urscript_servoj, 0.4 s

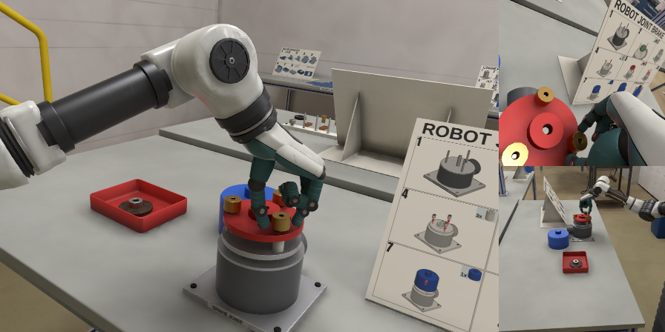R joints 38 54 69 34 -77 17, 498 -666 151, -1 0 -100, 81 -58 -1, 19, tips 15 24 125, 15 71 126, 6 44 74, -10 41 64, -22 39 59. Torso joints 337. Base. Camera 80 -902 387, 77 54 -33, 60 -80 8
servoj([0.6659, 0.9351, 1.2112, 0.5876, -1.3470, 0.2910])
rq_move(206)
set_thumb([0.015, 0.024, 0.125])
set_index([0.015, 0.071, 0.126])
set_middle([0.006, 0.044, 0.074])
set_ring([-0.010, 0.041, 0.064])
set_little([-0.022, 0.039, 0.059])
set_torso([0.337])
set_base([0.000, 0.000, 0.0000])

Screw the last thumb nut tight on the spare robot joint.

servoj([0.8714, 0.9676, 0.9308, 0.9682, -1.3813, -0.5343])
rq_move(205)
set_thumb([0.015, 0.023, 0.125])
set_index([0.015, 0.070, 0.126])
set_middle([0.006, 0.044, 0.073])
set_ring([-0.010, 0.040, 0.066])
